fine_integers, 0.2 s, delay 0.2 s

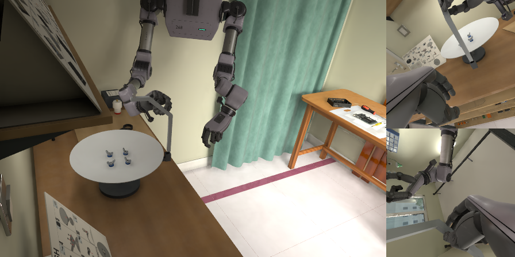R 655 -58 336, 91 41 3, -30 62 72, 8, tips 14 35 124, 21 58 124, 5 58 124, -12 43 56, -28 40 51. L 648 139 204, 0 0 -100, -70 72 0, 23, tips 15 -28 124, 22 -66 125, 5 -65 125, -11 -40 66, -27 -38 60. Base. Camera 1672 52 857, -87 1 -50, -4 100 9
65472,-5791,33638,3120,15912,9600,811,1429,3468,12381,2144,5809,12449,500,5750,12447,-1183,4346,5552,-2766,3976,5107,64751,13864,20400,-11820,29056,7,2297,1522,-2787,12384,2218,-6618,12515,500,-6549,12521,-1129,-3994,6589,-2705,-3763,5960,0,0,0

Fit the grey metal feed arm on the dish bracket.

66135,-5859,32874,3049,16199,9638,0,1967,7086,10536,2044,4015,11652,500,3880,11373,-1164,4354,5553,-2745,3983,5101,64767,13858,20409,-11819,29055,7,2302,1524,-2805,12417,2222,-6596,12515,500,-6544,12524,-1150,-3976,6572,-2714,-3776,6000,-2,-1,0
